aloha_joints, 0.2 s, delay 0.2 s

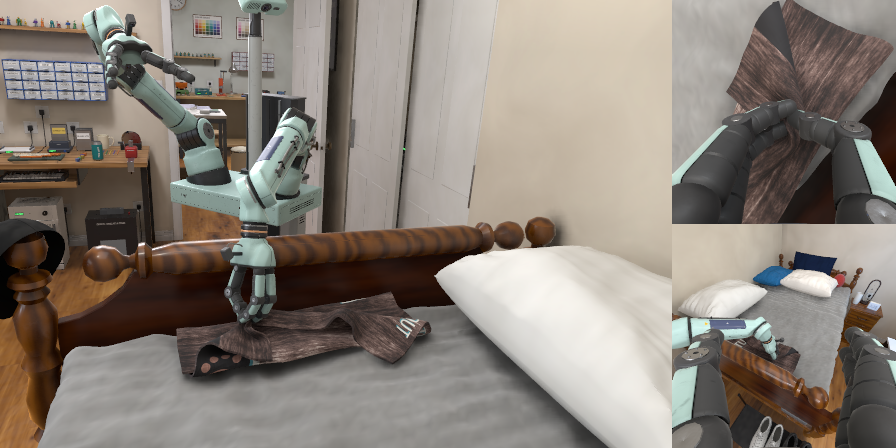R joints -10 52 55 51 -37 54 44, 710 242 1450, 30 87 -39, 94 -33 0, 152, tips 0 -92 177, 15 91 178, -15 91 178. L joints 27 56 9 49 -48 59 54, 787 577 956, 29 14 -95, -12 -98 -18, 0, tips 0 15 173, 15 7 174, -15 -3 174. Torso joints 578. Camera 1598 1186 1526, -85 -42 -32, -46 89 5
[0.473, 0.974, 0.150, 0.864, -0.837, 1.034, 0.935, 0.00, 0.000, 0.015, 0.173, 0.015, 0.007, 0.174, -0.015, -0.003, 0.174, -0.169, 0.902, 0.963, 0.898, -0.648, 0.940, 0.767, 1.00, 0.000, -0.092, 0.177, 0.015, 0.091, 0.178, -0.015, 0.091, 0.178, 0.578]

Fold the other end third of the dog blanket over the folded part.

[0.482, 0.974, 0.183, 0.879, -0.868, 1.026, 0.680, 0.00, 0.000, 0.001, 0.165, 0.015, 0.017, 0.167, -0.015, 0.006, 0.169, -0.169, 0.902, 0.963, 0.898, -0.648, 0.940, 0.767, 1.00, 0.000, -0.092, 0.177, 0.015, 0.090, 0.178, -0.015, 0.091, 0.178, 0.578]
